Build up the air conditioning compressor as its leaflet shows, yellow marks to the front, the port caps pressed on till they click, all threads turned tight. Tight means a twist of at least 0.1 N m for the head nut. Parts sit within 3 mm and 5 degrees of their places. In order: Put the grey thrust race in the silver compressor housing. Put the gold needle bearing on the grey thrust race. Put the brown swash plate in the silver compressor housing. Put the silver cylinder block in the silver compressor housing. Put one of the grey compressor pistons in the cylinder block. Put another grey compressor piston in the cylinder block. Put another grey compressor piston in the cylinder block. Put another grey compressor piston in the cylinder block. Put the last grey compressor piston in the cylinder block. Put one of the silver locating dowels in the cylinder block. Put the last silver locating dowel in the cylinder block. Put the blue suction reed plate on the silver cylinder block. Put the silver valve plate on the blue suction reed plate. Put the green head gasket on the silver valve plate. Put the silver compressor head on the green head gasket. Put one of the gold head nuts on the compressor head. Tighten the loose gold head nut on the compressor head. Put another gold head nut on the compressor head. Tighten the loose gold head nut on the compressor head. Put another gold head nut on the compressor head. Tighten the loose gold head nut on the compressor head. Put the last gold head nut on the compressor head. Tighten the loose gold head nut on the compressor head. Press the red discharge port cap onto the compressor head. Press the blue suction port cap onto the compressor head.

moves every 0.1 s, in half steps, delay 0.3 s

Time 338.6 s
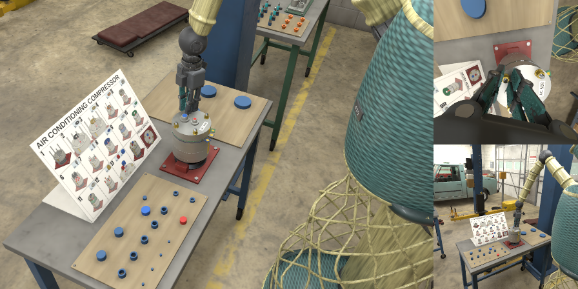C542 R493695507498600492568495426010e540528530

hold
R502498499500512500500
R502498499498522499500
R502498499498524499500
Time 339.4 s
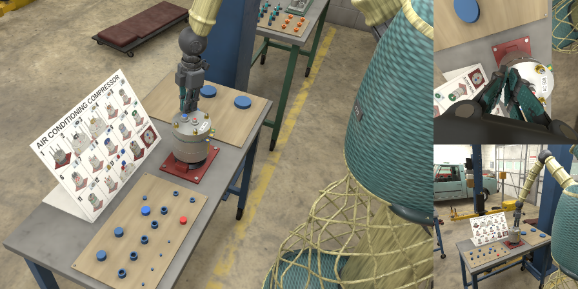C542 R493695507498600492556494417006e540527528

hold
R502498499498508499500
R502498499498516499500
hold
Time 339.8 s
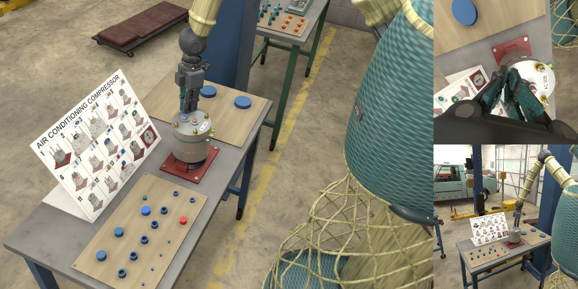C542 R493695507498600492552494415006e539527526

R502498499500504500500
hold
hold
R502498499500510500500
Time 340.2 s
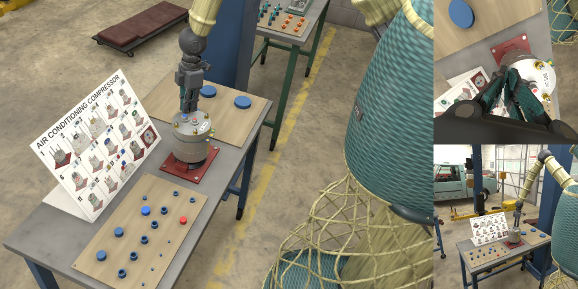C542 R493695507498600492547494412006e539527526

R502498499499516498500
hold
R502498499500504500500
hold
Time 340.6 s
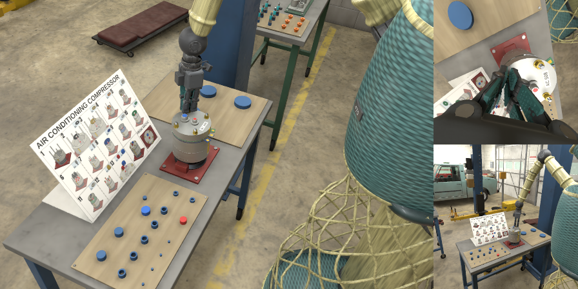C542 R493695507498600492543494410006e539527525

hold
R502498499500502500512
hold
hold
R500500500
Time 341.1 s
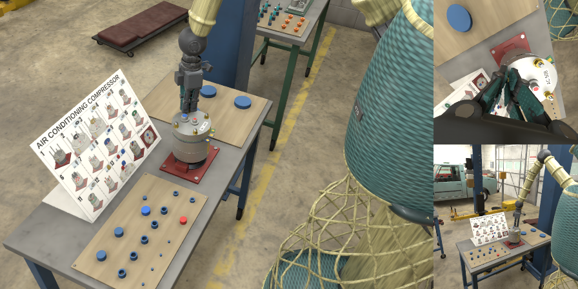C542 R493695507498600492540494409006e539527524

hold
hold
hold
R501484498
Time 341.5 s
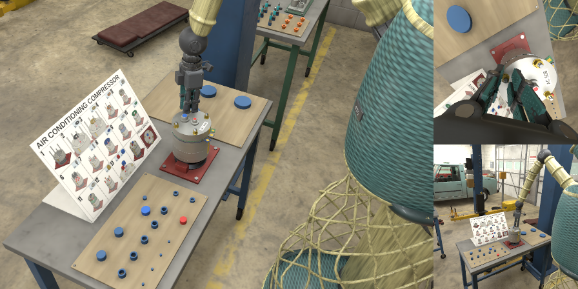C542 R494695507498600492540493408019e539526524

R501464496
R501444487
R502436470
R504456439
R503486410500494500500
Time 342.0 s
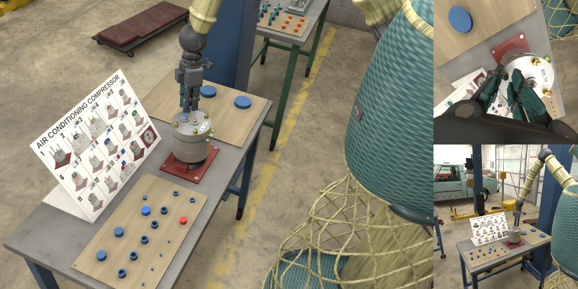C542 R493691507498600492540493408019e542524524

R501516388500472500500
R503540381502450499500
R505554382504430499500
R506562384504416499500
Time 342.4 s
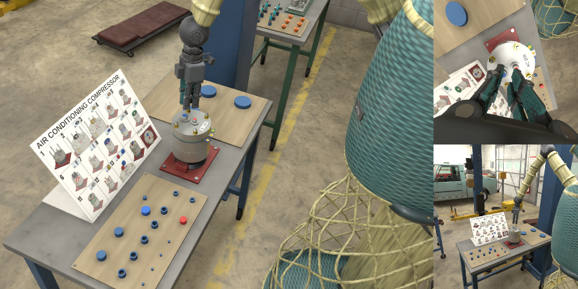C542 R494682495498600492542494409019e546517516

R505566389502410501500
R506572391503410503500
R504574393503412503500
R505576395503412503500
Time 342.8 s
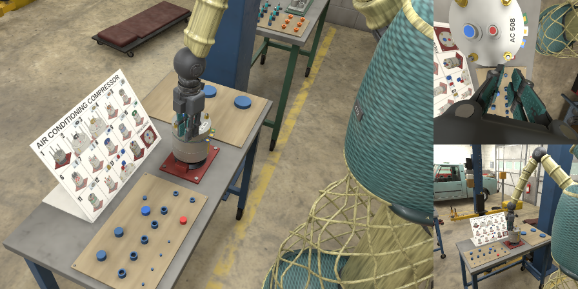C542 R495693469502600495580495440019e535526500

R505580397501410504500
R505580403499414504500
R503572418499424504500
R503560435499438504500
